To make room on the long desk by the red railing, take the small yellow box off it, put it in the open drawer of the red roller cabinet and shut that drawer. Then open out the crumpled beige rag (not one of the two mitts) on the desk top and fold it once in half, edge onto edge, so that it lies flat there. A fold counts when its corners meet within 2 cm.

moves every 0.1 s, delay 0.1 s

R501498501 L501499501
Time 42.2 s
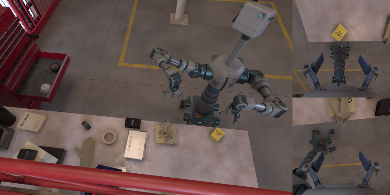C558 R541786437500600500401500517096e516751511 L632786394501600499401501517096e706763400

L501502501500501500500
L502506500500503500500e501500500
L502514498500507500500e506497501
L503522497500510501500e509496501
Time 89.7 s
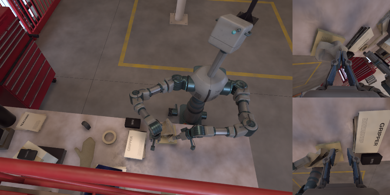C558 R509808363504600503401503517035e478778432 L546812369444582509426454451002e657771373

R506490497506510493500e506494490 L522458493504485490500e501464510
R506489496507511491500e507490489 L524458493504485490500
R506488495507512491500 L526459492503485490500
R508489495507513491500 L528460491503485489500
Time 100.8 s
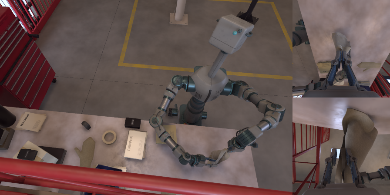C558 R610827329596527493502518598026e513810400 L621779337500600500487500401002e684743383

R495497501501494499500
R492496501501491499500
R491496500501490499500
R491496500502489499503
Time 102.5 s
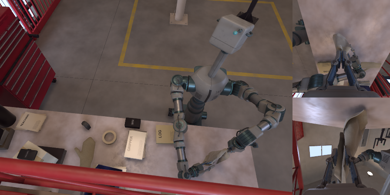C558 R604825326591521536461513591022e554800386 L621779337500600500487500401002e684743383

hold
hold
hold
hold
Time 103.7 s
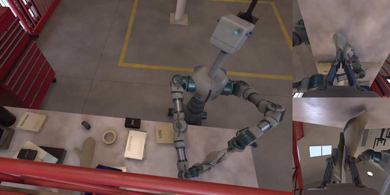C558 R604825326591521536461513591022e554800386 L621779337500600500487500401002e684743383

hold
hold
hold
hold
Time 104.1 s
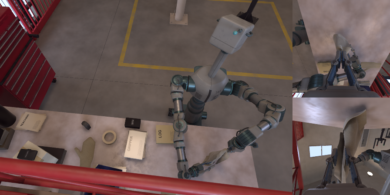C558 R604825326591521536461513591022e554800386 L621779337500600500487500401002e684743383

hold
hold
hold
hold
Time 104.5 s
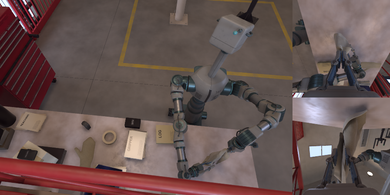C558 R604825326591521536461513591022e554800386 L621779337500600500487500401002e684743383

hold
hold
hold
hold
hold
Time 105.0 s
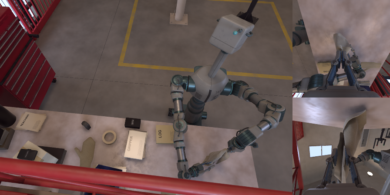C558 R604825326591521536461513591022e554800386 L621779337500600500487500401002e684743383

hold
hold
hold
R499498507e481507502
R500499510
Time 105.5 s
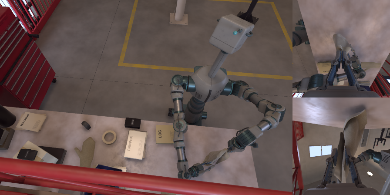C558 R604825326591521536461513591022e554800386 L621779337500600500487500401002e684743383

R502500512
R506499512
R510499510
R511500508
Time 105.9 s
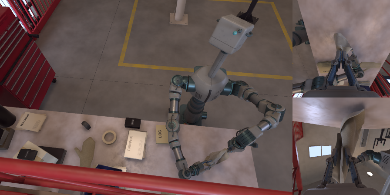C558 R606826329591522536461513591022e540805389 L621779337500600500487500401002e684743383

R511501507
R509500507
R505499505
hold
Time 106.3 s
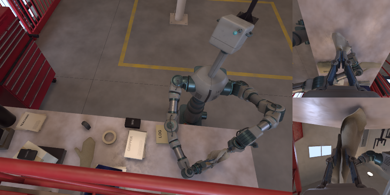C558 R610827331591522536461513591022e539807389 L621779337500600500487500401002e684743383

hold
R500498502500500500478
hold
R500498503
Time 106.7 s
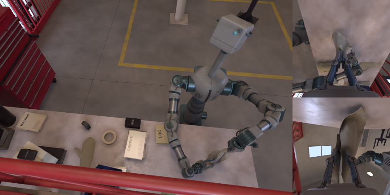C558 R610827331591521536461513591021e539807389 L621779337500600500487500401002e684743383

hold
hold
hold
hold
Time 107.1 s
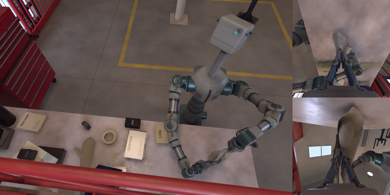C558 R610827331591522536461513591002e539807389 L621779337500600500487500401002e684743383

hold
hold
hold
R499498503
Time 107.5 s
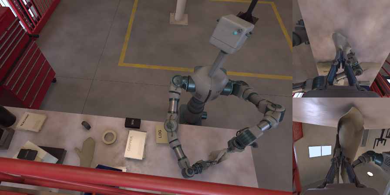C558 R610827331591522536461513591002e539807389 L621779337500600500487500401002e684743383

R499498504
hold
hold
hold
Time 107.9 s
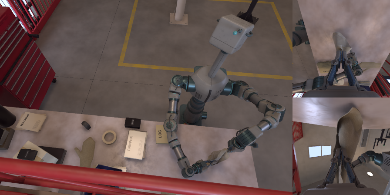C558 R610827331591522536461513591002e538807389 L621779337500600500487500401002e684743383

hold
hold
hold
R498496502500501502500 L501497500
R495493501500502503500 L502496499
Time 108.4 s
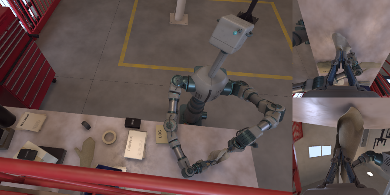C558 R610827331591522536461513591002e538807389 L621779337500600500487500401002e684743383

R491489500499502506500 L502494497
R488486498499503508500 L503492495
R485481497499504511500 L504490492
R481479497499505514500 L505490491
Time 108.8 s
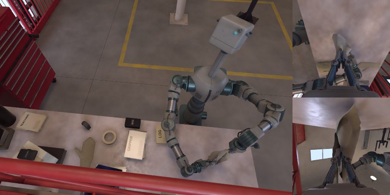C558 R607823330590529533463510592002e533803390 L622777335500600500487500401002e684743383

R479476496499506516500 L505490489
R479475495499507517500 L504491489
R479474494499507518500 L503493489500499499500
R479475495498507519500 L502495489
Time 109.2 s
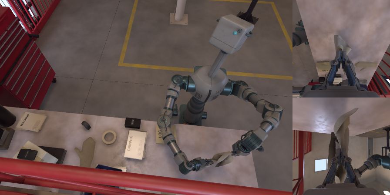C558 R598814328584549525470504595002e525792390 L624773330500600500487500401002e680743383

R481476495498507518500 L501498489
R482476495499507518500 L500500490
R483477495499506518500 L499502491
R483477495498506518500 L499502491
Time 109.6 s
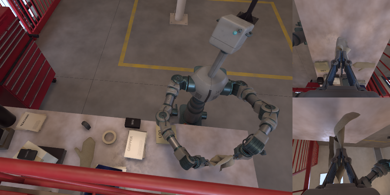C558 R590804325570570515480498598002e523778391 L624772325500600500488500401002e675743382

R483478495497507518500e512468502 L498502491498500500500
R483479495496508518500e512471502 L497503490497500500500
R483480495495508517500e512476501 L497503491495500501500
R484482495494507516500e511479502 L497504491494500501500
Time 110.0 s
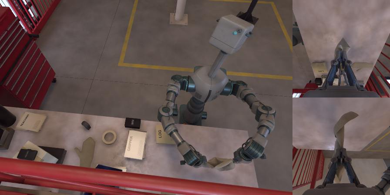C558 R582795323550586506491498600002e526764393 L623774320501600498488499401002e670745381

R484482494492507515500 L497504490493500501500
R485483494491508515500 L496505490492500501500
R485484493491508515500 L496505491491500501500
R485484494490508515500 L496505491491500501500
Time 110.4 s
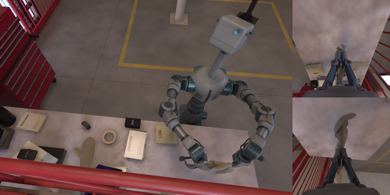C558 R575789319529595492502508600002e527755396 L622776315499599489488489401002e671746380

R486485494490507514500 L496504491491500502500
R487486495491506512500 L496503492492500502500
R490489496493505510500 L497502494493500501500
R492491497495504509500 L497502495495500501500
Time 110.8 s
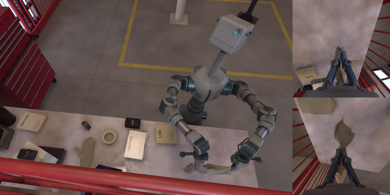C558 R569783316508597477509522597002e528748398 L620779310497597477488477404002e674746380

R494493499496503506500 L498501497496500501500
R496495500497502504500 L499500499497500500500
R498496501
L500499501
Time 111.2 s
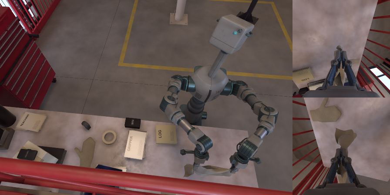C558 R566780315497596471511529595002e529745400 L619780308496596471488471405002e675747380

Le495499501
hold
hold
hold
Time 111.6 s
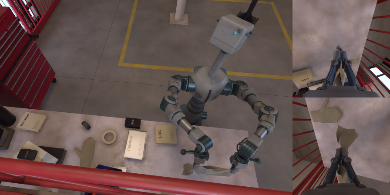C558 R566780315496596471511529595002e529745400 L619780308496596471488471405002e676745381

hold
hold
hold
hold
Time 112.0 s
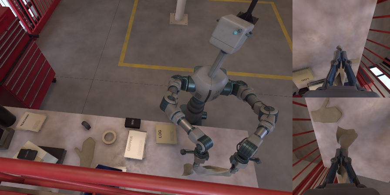C558 R566780315496596471511529595002e529745400 L619780308496596471488471405002e676746381

hold
hold
hold
hold
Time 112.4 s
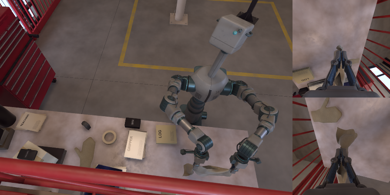C558 R566780315496596471511529595002e529745400 L619780308496596471488471405002e676746381

hold
hold
hold
hold
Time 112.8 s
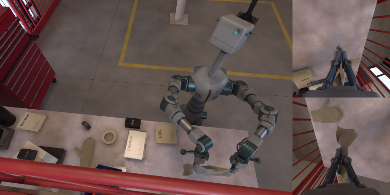C558 R566780315496596471511529595002e529745400 L619780308496596471488471405002e676746381

hold
hold
hold
hold
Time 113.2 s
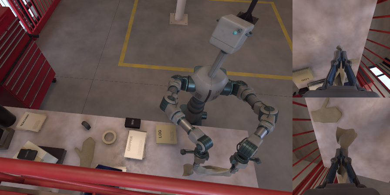C558 R566780315496596471511529595002e529745400 L619780308496596471488471405002e676746381

hold
hold
hold
hold
